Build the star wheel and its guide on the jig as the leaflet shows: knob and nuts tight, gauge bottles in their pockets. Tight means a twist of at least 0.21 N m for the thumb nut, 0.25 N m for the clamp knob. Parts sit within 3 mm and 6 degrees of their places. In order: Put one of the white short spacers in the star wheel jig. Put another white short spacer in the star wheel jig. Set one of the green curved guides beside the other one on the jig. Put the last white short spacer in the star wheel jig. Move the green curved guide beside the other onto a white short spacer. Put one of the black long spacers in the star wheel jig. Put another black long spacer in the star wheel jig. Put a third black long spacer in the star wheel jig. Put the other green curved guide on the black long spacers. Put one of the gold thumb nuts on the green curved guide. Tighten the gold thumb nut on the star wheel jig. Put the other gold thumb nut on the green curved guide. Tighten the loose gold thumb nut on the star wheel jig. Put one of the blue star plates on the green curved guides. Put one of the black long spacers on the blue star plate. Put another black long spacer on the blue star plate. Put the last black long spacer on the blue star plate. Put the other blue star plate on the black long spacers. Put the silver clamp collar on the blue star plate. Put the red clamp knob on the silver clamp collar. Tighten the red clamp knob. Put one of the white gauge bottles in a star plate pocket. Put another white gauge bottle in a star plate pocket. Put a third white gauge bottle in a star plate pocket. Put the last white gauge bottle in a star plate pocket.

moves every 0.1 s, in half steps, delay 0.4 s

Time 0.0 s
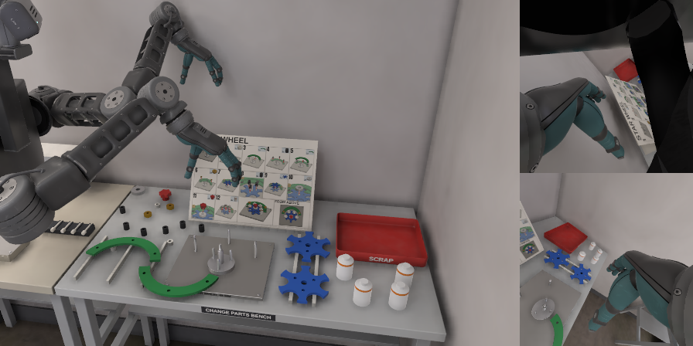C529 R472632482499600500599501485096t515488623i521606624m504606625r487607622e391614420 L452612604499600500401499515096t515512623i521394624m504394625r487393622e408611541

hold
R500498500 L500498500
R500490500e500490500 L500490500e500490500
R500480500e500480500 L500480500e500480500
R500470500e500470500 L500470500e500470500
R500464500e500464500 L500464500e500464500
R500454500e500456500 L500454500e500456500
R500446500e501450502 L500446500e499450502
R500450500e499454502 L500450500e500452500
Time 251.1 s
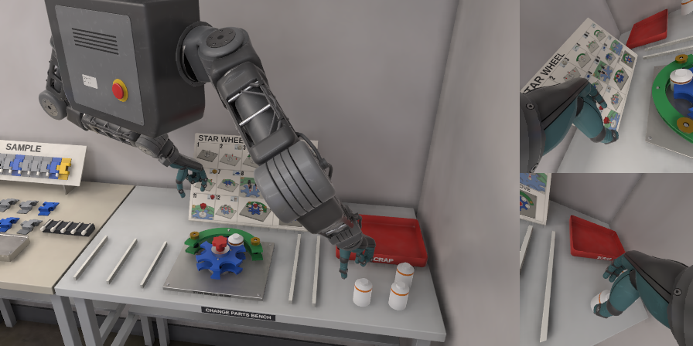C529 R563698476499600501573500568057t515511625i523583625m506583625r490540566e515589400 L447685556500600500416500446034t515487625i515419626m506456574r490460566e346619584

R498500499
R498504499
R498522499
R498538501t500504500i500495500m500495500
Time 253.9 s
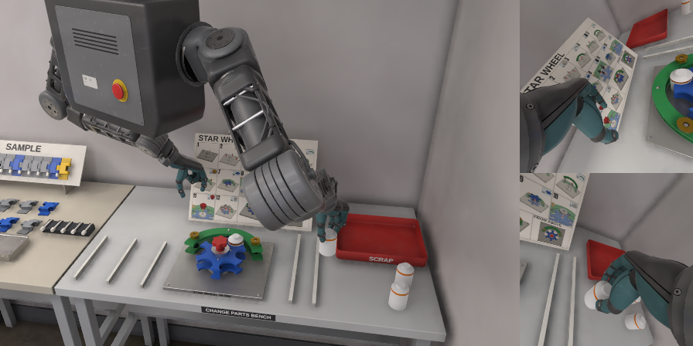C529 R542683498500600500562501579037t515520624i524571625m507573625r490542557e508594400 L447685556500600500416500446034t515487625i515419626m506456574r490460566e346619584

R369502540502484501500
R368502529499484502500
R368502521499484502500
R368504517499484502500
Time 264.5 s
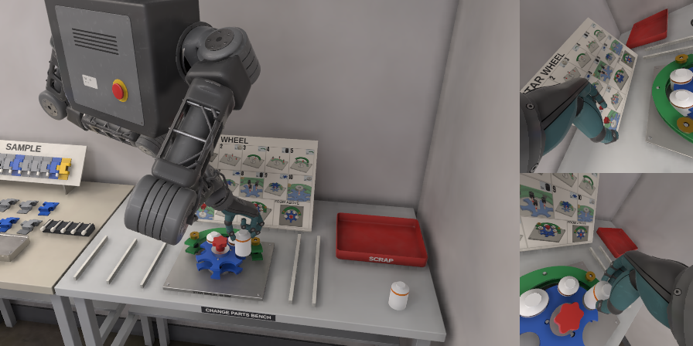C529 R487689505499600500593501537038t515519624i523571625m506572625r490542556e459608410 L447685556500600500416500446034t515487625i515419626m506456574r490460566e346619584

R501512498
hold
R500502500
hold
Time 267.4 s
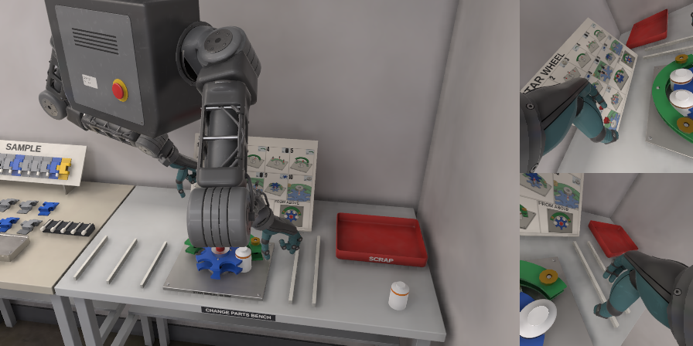C529 R516699495499600499589501545057t515511624i524583625m507583625r490540566e487607404 L447685556500600500416500446034t515487625i515419626m506456574r490460566e346619584

R623498460500488500500e583446508
R623498460500488500500e577450515
R622500461500488500500e573456522
R618500462500490500500e569460527
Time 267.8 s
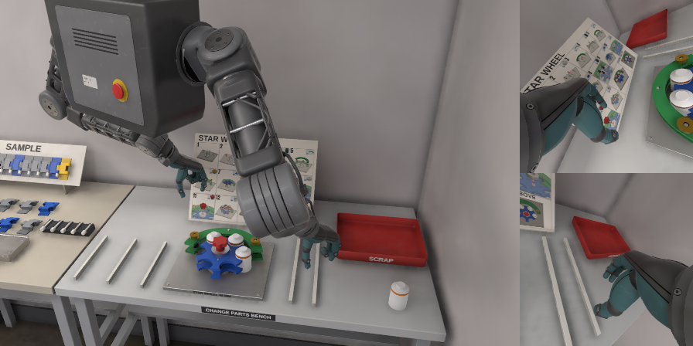C529 R542699487499600499585501553057t515511624i524583625m507583625r490540566e508597401 L447685556500600500416500446034t515487625i515419626m506456574r490460566e346619584

R608498466501490498500e558468528
R593500469501492498500
R565502478500494500500
R544504486500496500500
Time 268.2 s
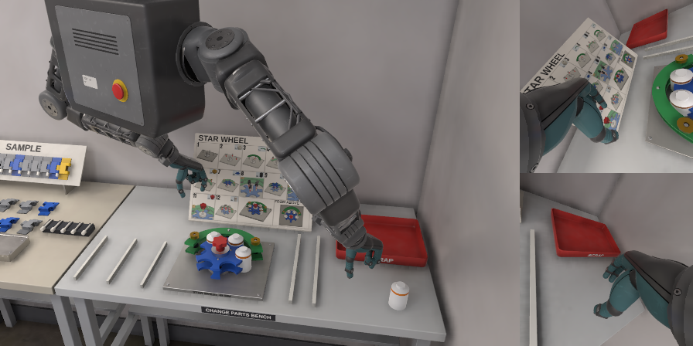C529 R568699478499600499580501561057t515511624i524583625m507583625r490540566e525586404 L447685556500600500416500446034t515487625i515419626m506456574r490460566e346619584

R521504492
hold
hold
hold
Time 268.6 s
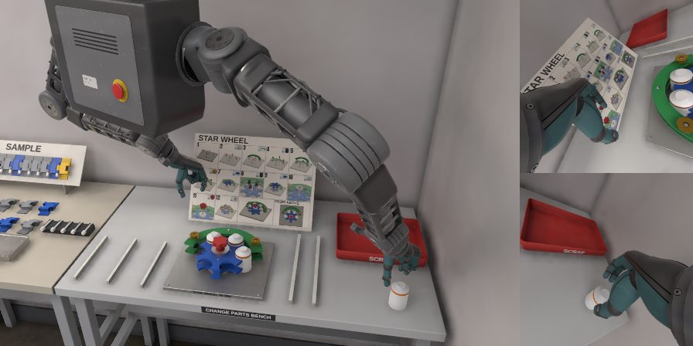C529 R587699471499600500576501565057t515511624i524583625m507583625r490540566e536581410 L447685556500600500416500446034t515487625i515419626m506456574r490460566e346619584

R501524502
R501546504t500505500i500495500m500495500
R498544506
R499528502i500495500m500495500
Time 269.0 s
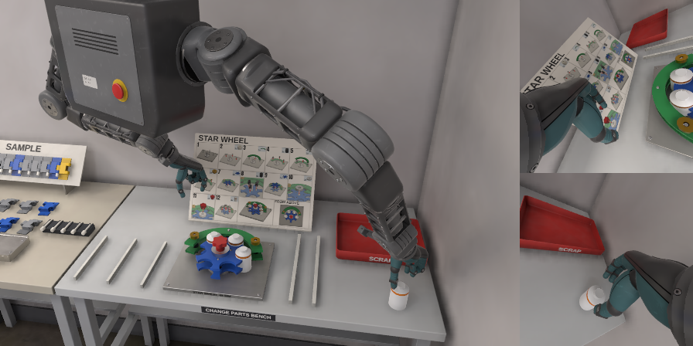C529 R590699470500600500575500566057t515511624i524583625m507583625r490540566e537581411 L446685556500600500416500446034t515487625i515419626m506456574r490460566e346619584

R501512498t500504500i500495500m500495500
R500504500t500504500i500495500m500495500
Rt500504500i500496500m500495500
Rt500504500i500496500m500495500
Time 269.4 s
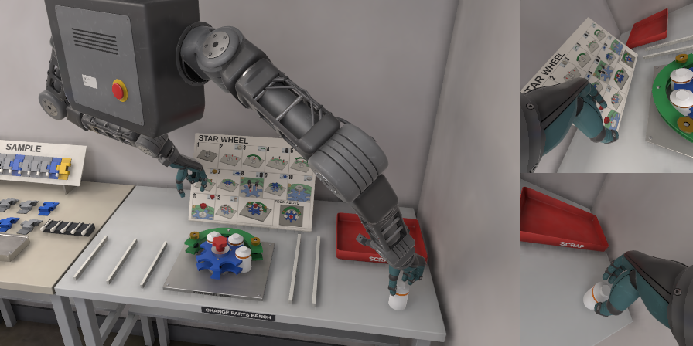C529 R590707471500600500575500566049t515515625i524578625m506578625r490540566e536587413 L446685556499600500416500446034t515487625i515419626m506456574r490460566e346619584

Rt500499500i500496500m499500500
Rt500504499i500499500m500498499
Rt501512498i500497499m500495498r500500498
Rt501519497i499495499m500492498r500500497
Rt501518497i499493499m500492498r500500497e513490506
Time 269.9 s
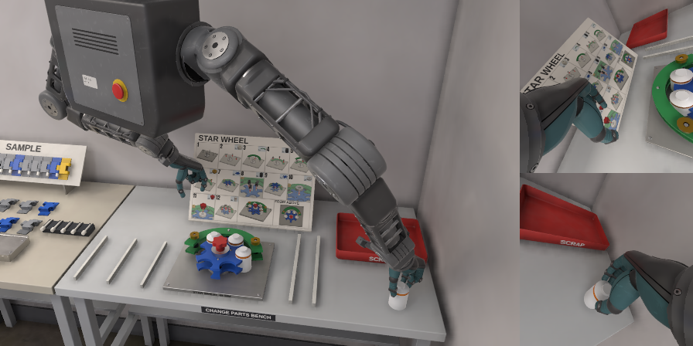C529 R590708471500600500575500566041t515517625i524573625m506573626r490540566e536589413 L447685556500600500416500446034t515487625i515419626m506456574r490460566e346619584

Rt501518497i499492499m500490498r500500497
Rm500490497r500500497e514488508
Ri499491498r500500497
Rr500500497e512490508
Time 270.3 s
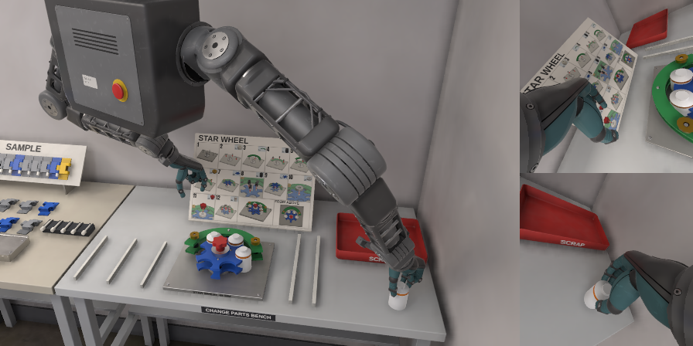C529 R590708471500600500575500566038t515519624i524572625m506573625r490540564e536589413 L447685556500600500416500446034t515487625i515419626m506456574r490460566e346619584

hold
Rt501518496r500501497e514488508
hold
Re516488511
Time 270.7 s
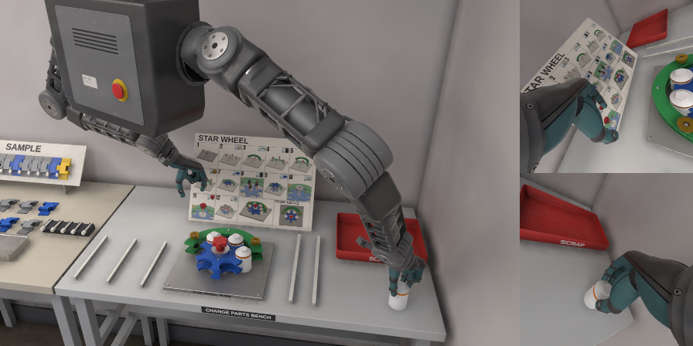C529 R590708471500600500575500566038t515519625i524572625m507572625r490540560e539586415 L447685556500600500416500446034t515487625i515419626m506456574r490460566e346619584

Rr500501499
Re517488513
hold
Re520486516
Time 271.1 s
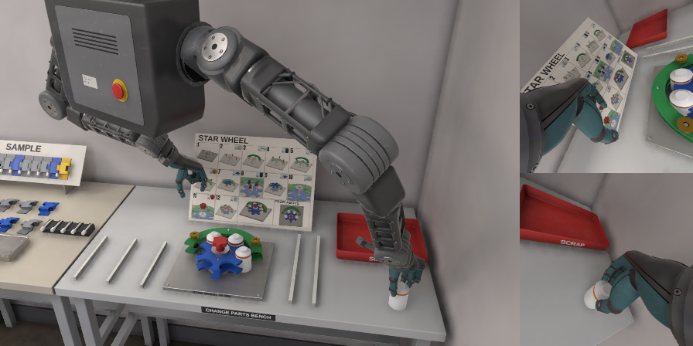C529 R590708471500600500575500566038t515519625i524572625m507572625r490541557e541585416 L447685556500600500416500446034t515487625i515419626m506456574r490460566e346619584

R498502501
Re518486516
hold
Re514490515
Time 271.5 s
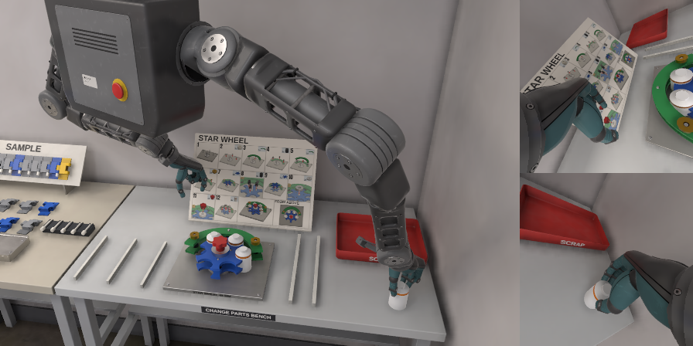C529 R590708471500600500575500566038t515519624i524572625m507572625r490542556e544583418 L447685556500600500416500446034t515487625i515419626m506456574r490460566e346619584

R498502499499498502500
Re511492512
hold
Re512492514
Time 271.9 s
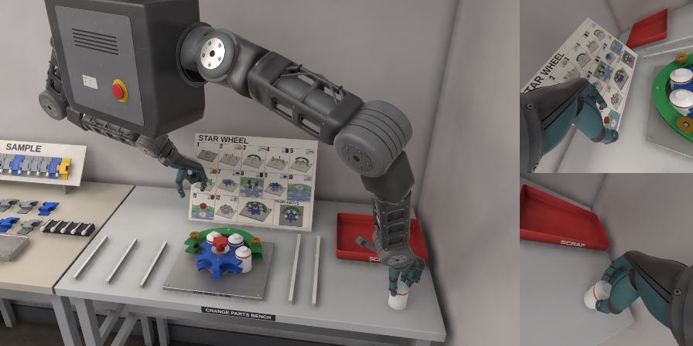C529 R590708471500600500575500566038t515519624i524572625m507572625r490542556e547580421 L447685556500600500416500446034t515487625i515419626m506456574r490460566e346619584

hold
Re509494511
hold
R500496500e508492509
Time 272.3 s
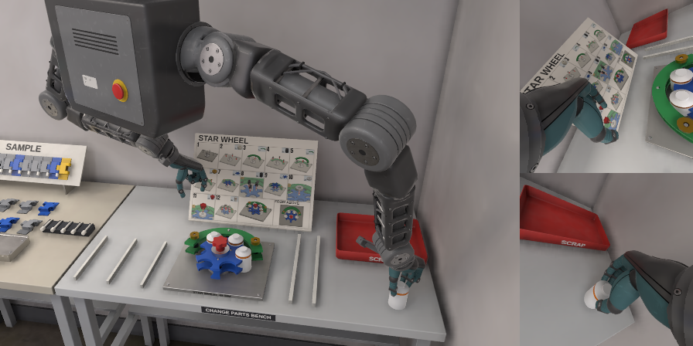C529 R590708471499600500575501567038t515519624i524572625m507572625r490542556e549579423 L447685556500600500416500446034t515487625i515419626m506456574r490460566e346619584

R498478499500498500500
R501456502501494498500
R500452500500492500500
R498458501500490500500
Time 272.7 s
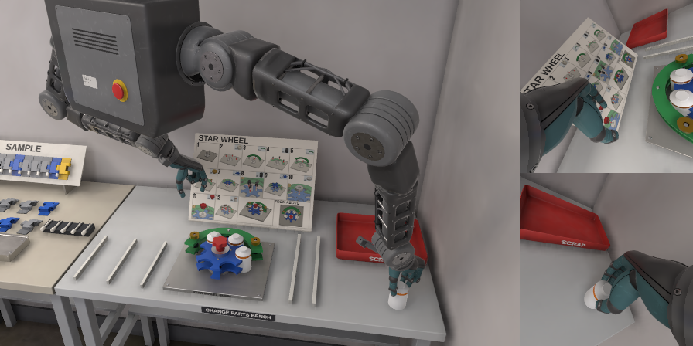C529 R590708471499600500575501567038t515519624i524572625m507572625r490542556e551577425 L447685556500600500416500446034t515487625i515419626m506456574r490460566e346619584

R495464503500490500500
R493466502500490500500
R493464502499488502500
R491462502500488500500
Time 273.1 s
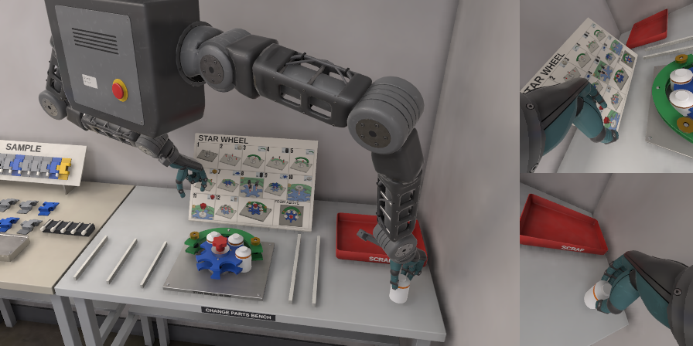C529 R590701471500600500572501569038t515519624i524572625m507572625r490542556e552570425 L447685556500600500416500446034t515487625i515419626m506456574r490460566e346619584

R470440510500478500500
R440418518500468500500
R412428524500462500500
R388456531501460502500
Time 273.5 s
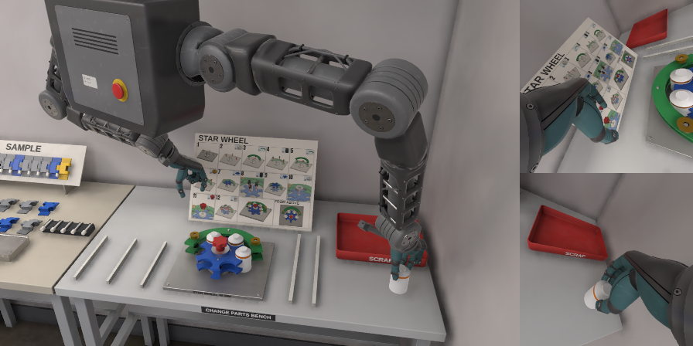C529 R589693471499600499567501574038t515519624i524572625m507572625r490542556e552563424 L446685556500600500416500446034t515487625i515419626m506456574r490460566e346619584

R375482536501460502500
R372494537499460502500
R371500534499460502500
R370502536501460502500
